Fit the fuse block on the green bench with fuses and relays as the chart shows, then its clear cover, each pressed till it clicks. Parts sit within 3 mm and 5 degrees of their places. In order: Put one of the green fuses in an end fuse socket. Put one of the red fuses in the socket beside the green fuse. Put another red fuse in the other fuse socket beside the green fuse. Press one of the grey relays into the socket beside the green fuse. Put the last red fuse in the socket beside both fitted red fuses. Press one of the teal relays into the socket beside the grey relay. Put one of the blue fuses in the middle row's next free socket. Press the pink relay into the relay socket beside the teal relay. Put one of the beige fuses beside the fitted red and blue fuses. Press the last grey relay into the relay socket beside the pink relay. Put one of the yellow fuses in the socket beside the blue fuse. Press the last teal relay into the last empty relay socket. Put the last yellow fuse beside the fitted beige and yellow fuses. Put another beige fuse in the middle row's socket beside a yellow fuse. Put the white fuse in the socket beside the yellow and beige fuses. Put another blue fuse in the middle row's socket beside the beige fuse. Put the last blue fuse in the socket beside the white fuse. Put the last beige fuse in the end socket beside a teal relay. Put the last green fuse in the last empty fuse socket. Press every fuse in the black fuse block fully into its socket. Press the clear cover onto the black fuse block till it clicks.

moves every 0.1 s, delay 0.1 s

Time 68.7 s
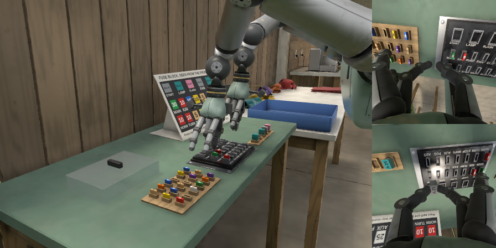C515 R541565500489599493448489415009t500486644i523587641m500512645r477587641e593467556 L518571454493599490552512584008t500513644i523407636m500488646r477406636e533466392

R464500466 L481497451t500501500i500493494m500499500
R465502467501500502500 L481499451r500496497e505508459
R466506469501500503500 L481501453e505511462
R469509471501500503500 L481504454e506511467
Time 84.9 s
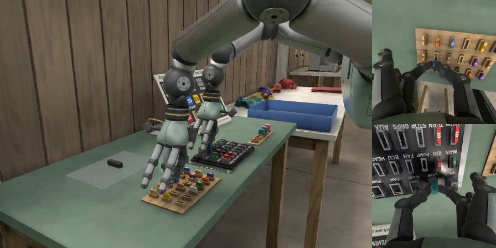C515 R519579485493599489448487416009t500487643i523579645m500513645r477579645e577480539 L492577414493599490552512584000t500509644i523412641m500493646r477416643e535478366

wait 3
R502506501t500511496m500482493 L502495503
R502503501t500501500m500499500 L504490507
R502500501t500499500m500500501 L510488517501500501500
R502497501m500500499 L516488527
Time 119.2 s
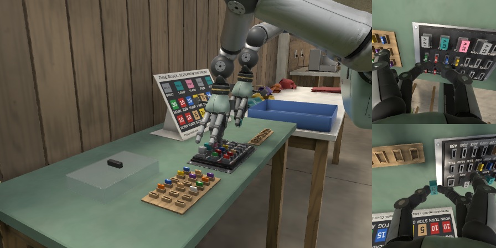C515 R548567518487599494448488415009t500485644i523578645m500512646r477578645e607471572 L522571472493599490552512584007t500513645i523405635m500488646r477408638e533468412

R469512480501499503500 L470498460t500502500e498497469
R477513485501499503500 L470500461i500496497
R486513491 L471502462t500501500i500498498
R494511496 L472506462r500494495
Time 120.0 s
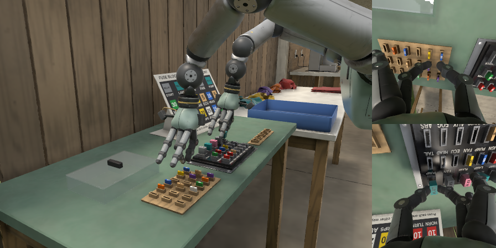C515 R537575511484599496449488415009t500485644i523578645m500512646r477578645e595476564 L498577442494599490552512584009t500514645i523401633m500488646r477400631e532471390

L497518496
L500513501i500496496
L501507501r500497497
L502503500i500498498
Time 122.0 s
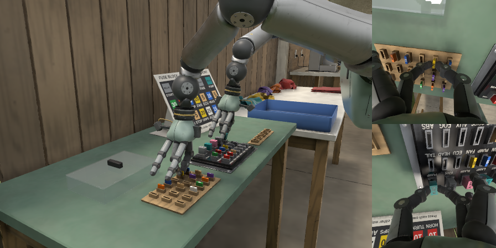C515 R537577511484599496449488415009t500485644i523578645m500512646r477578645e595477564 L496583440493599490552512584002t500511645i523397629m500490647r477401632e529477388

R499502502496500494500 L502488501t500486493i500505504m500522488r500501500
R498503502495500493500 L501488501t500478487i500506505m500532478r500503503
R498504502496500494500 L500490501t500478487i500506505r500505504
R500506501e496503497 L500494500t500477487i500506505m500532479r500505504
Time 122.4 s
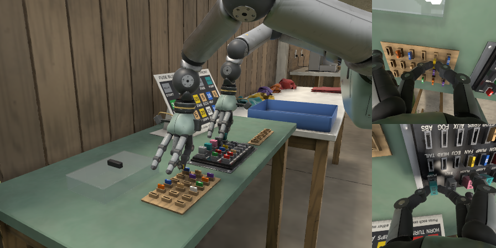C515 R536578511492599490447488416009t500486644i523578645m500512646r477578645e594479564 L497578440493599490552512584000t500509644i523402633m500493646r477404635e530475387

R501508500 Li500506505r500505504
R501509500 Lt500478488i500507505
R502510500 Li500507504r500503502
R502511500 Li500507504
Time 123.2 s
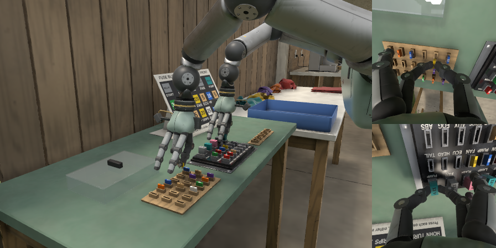C515 R536579511493599490447488416009t500486643i523578645m500512646r477578645e593479564 L497577440493599490552512584000t500509644i523417643m500493646r477412640e530474388

Lr500505502
Lr500506503
hold
Lr500505502
L499500501
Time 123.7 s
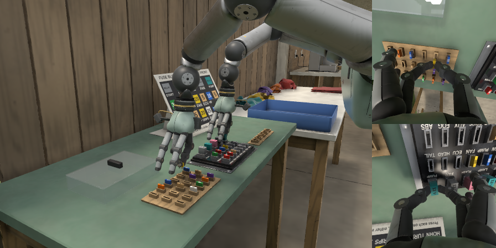C515 R536579511493599490447488416009t500486643i523578645m500512646r477578645e593479564 L497577440493599490552512584000t500509644i523421645m500493646r477419643e530474388

hold
hold
R502506500t500519491m500469483 L503494501
R502503499t500509497m500485494 L506489503
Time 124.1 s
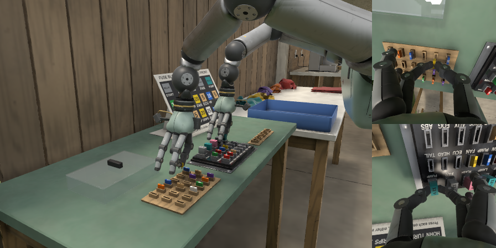C515 R536579511493599490447488416009t500486643i523578645m500512646r477578645e593479564 L496577441493599490552512584000t500509644i523421645m500493646r477422645e530474388

R502500499t500499500m500499500 L514488510501500501500
R502496499m500500501 L523488518501500502500
R502486501m500501500 L530489525501500502500
R505476504t500500499 L534492529501500502500
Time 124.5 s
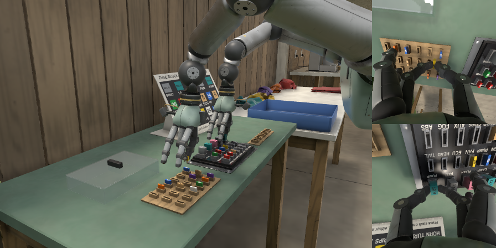C515 R536578511494599490447488416013t500484644i523578645m500514647r477578645e594478564 L503573446491599491552512585000t500509644i523421645m500493646r477422645e531471389

R515473514t500499500m500501499 L536495531502500503500
R527476524t500497501i500512494m500504500r500512494e529486520 L536497531502500503500e501495524
R535481531t500497501i500514492r500514492e537489525 L537498532502500503500e502495528
R539487533t500497501i500517490r500514492e541495527 L538498533502500503500e502497530
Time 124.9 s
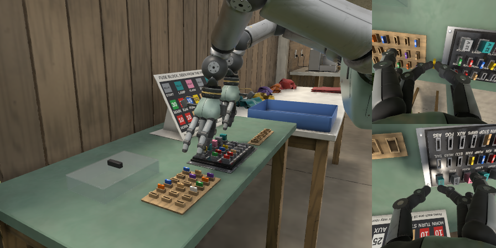C515 R544567519493599490447488416015t500483644i523583643m500516646r477583643e607472573 L518571460487599493551513585000t500509644i523421645m500493646r477422645e532468399

R540492534i500515490r500513491 L538500531502500502500e503498532
R539494535t500498501i500511492m500501500r500512491 L537502529502500502500e503500533
R539496534i500507494 L535507527502500502500
R540499532r500506495 L532511525502500502500
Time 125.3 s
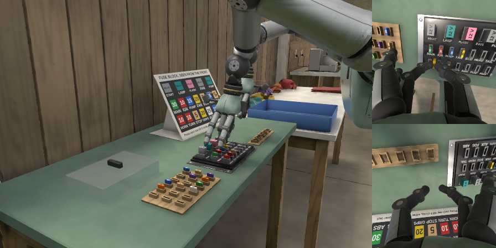C515 R559564532493599489447487416019t500481644i523600632m500518646r477597634e622472582 L533571472483599496551512585000t500509644i523421645m500493646r477422645e533467410

R534502527i500504496 L525512520502500502500
R526504521i500502498 L518512513
R518506515 L509512506
R511506510 L503510501
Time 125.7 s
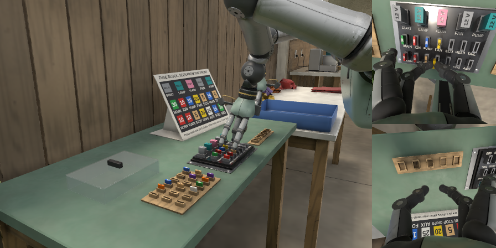C515 R576565546493599489447487416020t500480645i523599633m500518646r477603629e643480590 L545577482481598497551512585000t500509644i523421645m500493646r477422645e535472424

R506504504 L500505499
Ri500502498
L501500498500500501500
hold
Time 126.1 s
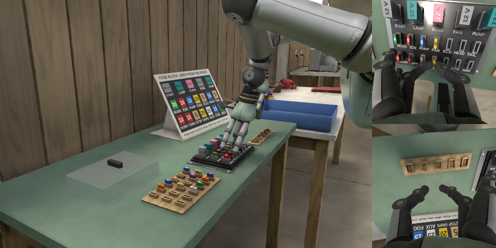C515 R578567548494599489447488416020t500480645i523597634m500518646r477603629e645481591 L545579482481598498551512585000t500509644i523421645m500493646r477422645e534473425

L501499499
hold
hold
R500499498
L501499498
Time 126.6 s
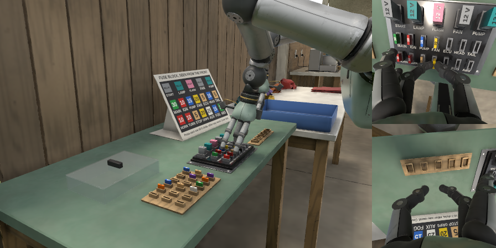C515 R577567548494599489447488416020t500480645i523596635m500518646r477603629e645481591 L545579482480598497550512585000t500509644i523421645m500493646r477422645e535472425

R500499498
hold
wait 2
L500501498
L500502498
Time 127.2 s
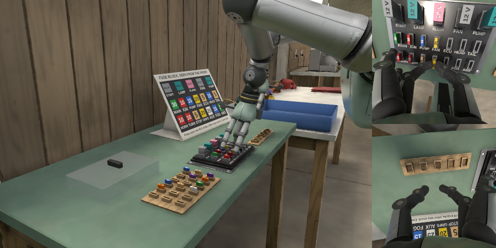C515 R577567548494599489447488416020t500480645i523596635m500518646r477603629e644481591 L545579482480598497550512585000t500509644i523421645m500493646r477422645e535473425

L500503498
L501502498
L503501497
L504501497500500499500
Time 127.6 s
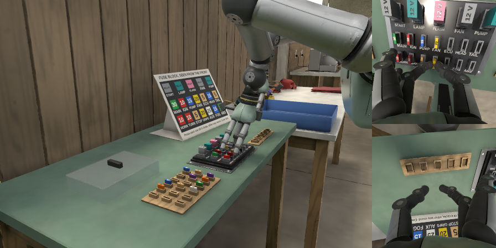C515 R577567548494599489447488416020t500480645i523596635m500518646r477603629e644481591 L545580481480598498550512585000t500509644i523421645m500493646r477422645e534473425

L502501498497500495500
L500501499495500492500
L498502500495500491500
L498503500495501492500
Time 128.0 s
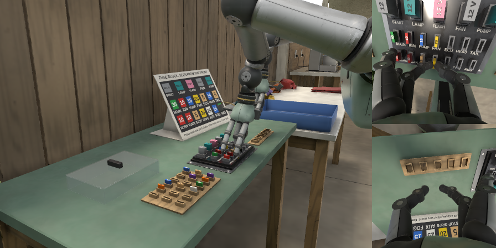C515 R577567548494599489447488416020t500480645i523596635m500518646r477603629e644481591 L545580482490599492551512585000t500509644i523421645m500493646r477422645e534475425

L499506500
L499508499499500499500
L499507499
hold
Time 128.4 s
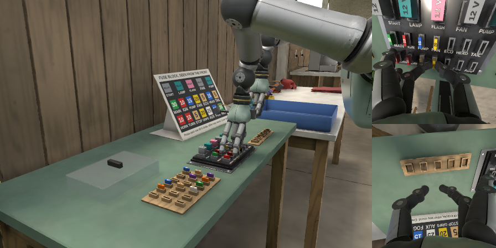C515 R577567548494599490447488416020t500480645i523596635m500518646r477603629e644481591 L544582482493599489552513584000t500508644i523421645m500493646r477422645e534476426

L500504498
hold
Lt500484492m500525486
L500502498t500494497m500509496
L500501498t500501500m500500501
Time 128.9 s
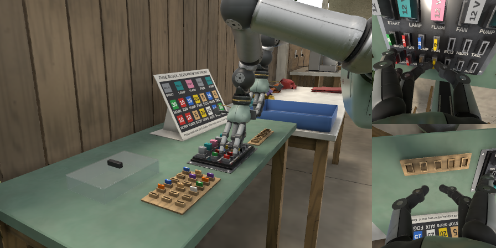C515 R577567548494599489447488416020t500480645i523596635m500518646r477603629e644481591 L544582482493599489552513584000t500509644i523421645m500492646r477422645e534476426

L500499498m500500499
L500496497t500501500m500500499
L499488496t500501500m500500499e503490496
L497479494t500502500i500498499m500498500r500498499e507478493
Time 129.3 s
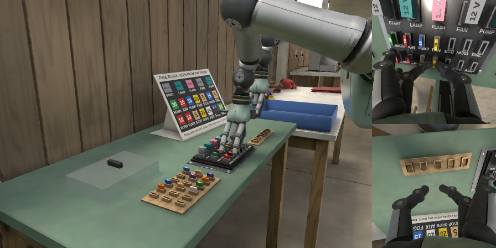C515 R577567548494599489447488416020t500480645i523596635m500518646r477603629e644481591 L544580481493599489552513584003t500511644i523421645m500491645r477422645e534474425

L488478482e506475482
L478482469t500502500i500490494r500489495e500481467
L471487460t500502500i500486492m500498500r500487493e496490459
L469491458i500484489r500483490e496494458
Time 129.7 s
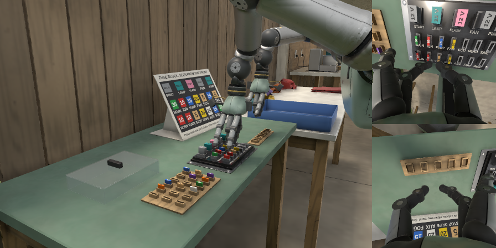C515 R577567548494599489447488416020t500480645i523596635m500518646r477603629e644481591 L535572470493599489552513584006t500513644i523413641m500489646r477414641e535466412

L469495460i500488491m500498501r500487491
L469497460i500492493m500499501r500489492
L470499460t500501501i500491493r500493494
L470501458
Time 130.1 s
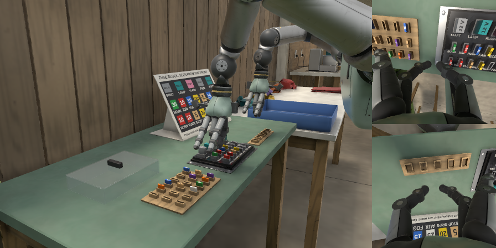C515 R577567548494599489447488416020t500480645i523596635m500518646r477603629e645481591 L521571452494599490552512584009t500514644i523403634m500487647r477399631e534465394

L470503459i500494495
L469505460i500498498r500498498
L469506460r500497497
L471507460
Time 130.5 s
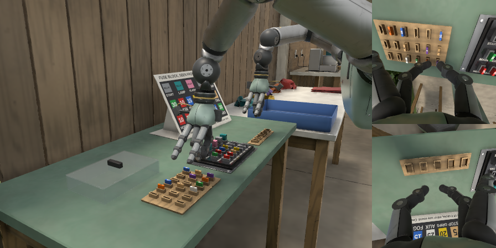C515 R577567548494599489447488416020t500480645i523596635m500518646r477603629e645481591 L507573435494599490553512584010t500515645i523398629m500487647r477400631e534469380

R501499499 L473511464
L476515469
L485518481e495517492
L494519493e494516498
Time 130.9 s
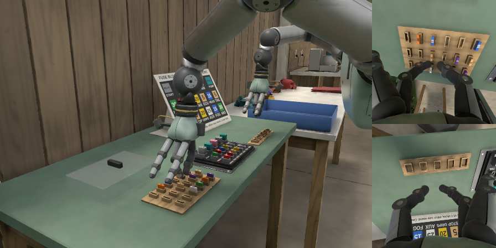C515 R577567547494599490447488416020t500480645i523596635m500518646r477603629e645481591 L497578422494599489552512584010t500515645i523398629m500487647r477400631e535472373

L500516498e494515501
L501510500e496511501
Le498505501
L501500500
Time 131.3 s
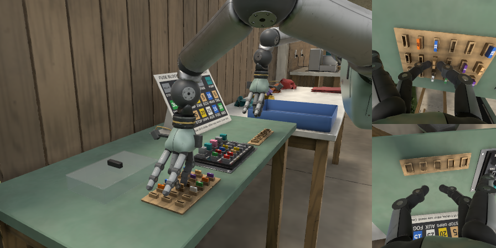C515 R577567548494599490447488416020t500480645i523596635m500518646r477603629e645481591 L496584422493599489552513584010t500515645i523398629m500487647r477400631e532479372

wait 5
L501499500
hold
hold
hold
Lt500496500m500504500r500498498
L501500499t500494500m500505500
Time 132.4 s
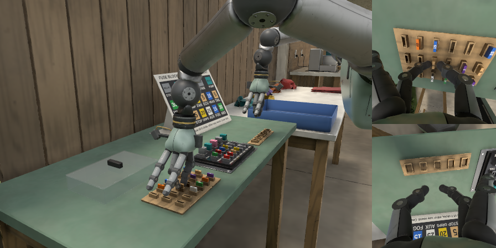C515 R577567548494599490447488416020t500480645i523596635m500518646r477603629e644481591 L496584422493599489552513584009t500514645i523398629m500488647r477400631e532479372

L501500498m500506500
Lt500494500m500506500
L501499499t500495498m500506497
Lt500486493i500504504m500519490r500500499
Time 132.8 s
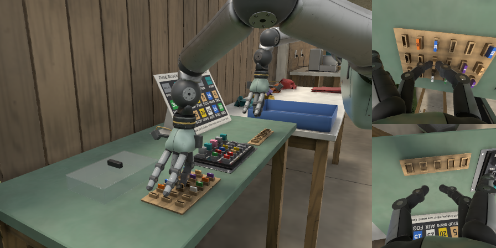C515 R577567548494599490447488416020t500480645i523596635m500518646r477603629e645481591 L496584422493599489552513584001t500510646i523398629m500491648r477400632e532479371

Lt500479487i500506505m500531480r500503502
Lt500477486i500506505m500534477r500505504
Lt500477487i500506505m500534477r500505504
Li500506505r500503502
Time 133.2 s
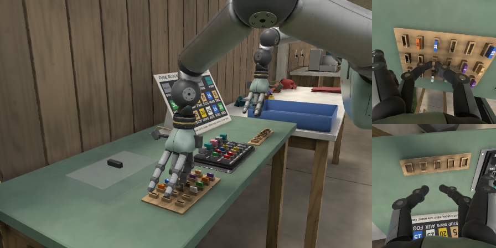C515 R577567548494599490447488416020t500480645i523596635m500518646r477603629e644481591 L496584422493599489552513584000t500508644i523403634m500492646r477408638e532479372

L501497499t500478488i500507505r500502502
L501492499r500502501
L503485503i500504503r500502502
L507479509i500505503
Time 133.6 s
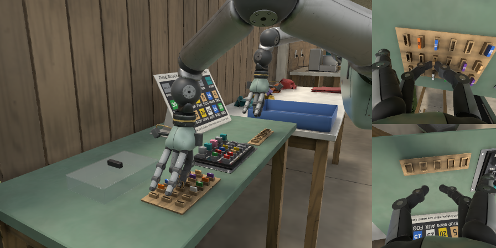C515 R577567548494599490447488416020t500480645i523596635m500518646r477603629e644481591 L497581422493599489552513584000t500508644i523410639m500492646r477412641e533477371

L513478520501500501500
L520483532501500502500i500502501
L524487539501500502500i500502501r500502501
L524490541501500502500i500502501
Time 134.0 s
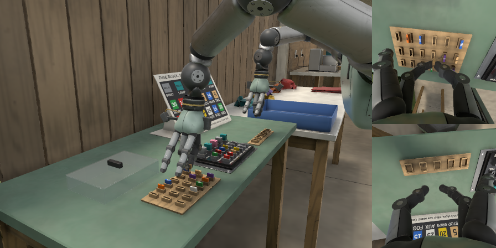C515 R577567548494599490447488416020t500480645i523596635m500518646r477603629e644481591 L504574435491599491552513584000t500508644i523414642m500492646r477412641e533473377

L524492542502500502500
L525494542502500502500i500503501r500503501e497493534
L526495542502500502500e498493537
L527496542502500502500i500503501r500503501e499496538
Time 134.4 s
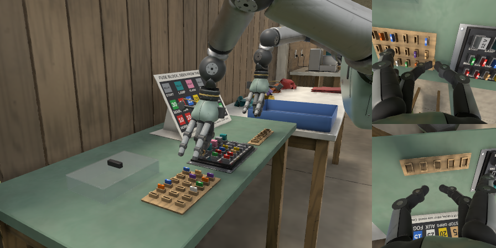C515 R577567548494599490447488416020t500480645i523596635m500518646r477603629e644481591 L515571454487599493551513585000t500508644i523418643m500492646r477416642e532470392

L527499541502500502500i500504502r500504502
L525500540502500502500i500504502r500505502
L525501541502500502500
L525503541501500502500e506500544
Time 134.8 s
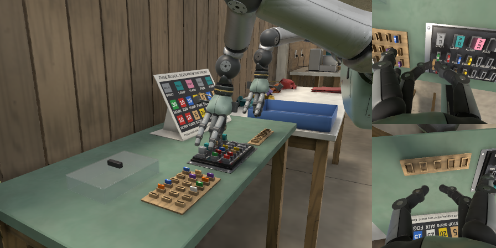C515 R577567548494599490447488416020t500480645i523596635m500518646r477603629e644481591 L526571472484599495551512585000t500508644i523421645m500492646r477421644e532469409

L526505542501500502500e513493548
L525508540502501502500e515496545
L520509531502500502500
L515510522502500501500
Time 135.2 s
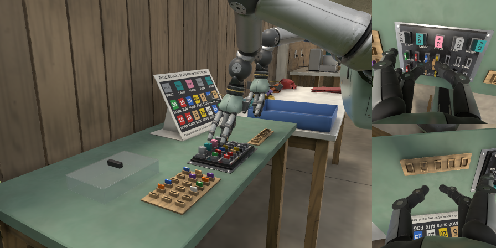C515 R578567548494599489447488416020t500480645i523596635m500518646r477603629e644481591 L537574490481598496551513585000t500508644i523422645m500492646r477422645e538469428

L509511513
L505511505
L502507501
L501503499500500501500
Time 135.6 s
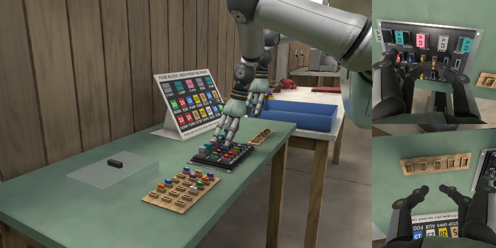C515 R577567548494599490447488416020t500480645i523596635m500518646r477603629e644481591 L539579494481598498551512585000t500508644i523422645m500492646r477422645e538472433

hold
hold
hold
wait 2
L500499498
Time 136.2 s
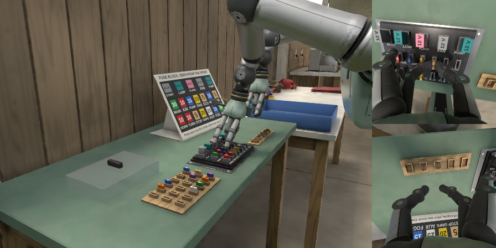C515 R577567548494599489447488416020t500480645i523596635m500518646r477603629e644481591 L539579494480598497551513585000t500508644i523422645m500492646r477422645e539472433

hold
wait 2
L501501498
L502502498
L502502498
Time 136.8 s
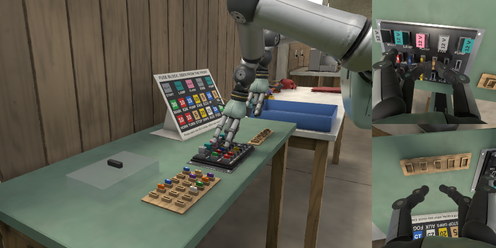C515 R577567548494599489447488416020t500480645i523596635m500518646r477603629e644481591 L539579494480598497551513585000t500508644i523422645m500492646r477422645e538472433

L501502498
L502501497
L504501497500500499500
L502500498498500495500
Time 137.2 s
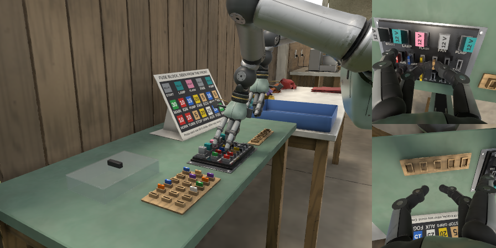C515 R577567548494599489447488416020t500480645i523596635m500518646r477603629e644481591 L540580493480598497551512585000t500508644i523422645m500492646r477422645e538473433

L499501499495500492500
L498502500494500491500t500479488m500535476
L498503500495500492500
L499505500
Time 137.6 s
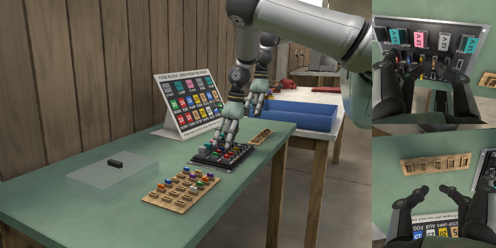C515 R577567548494599489447488416020t500480645i523596635m500518646r477603629e644481591 L539581493491599491552512585000t500508644i523422645m500492646r477422645e538475435

L500508499
hold
hold
hold
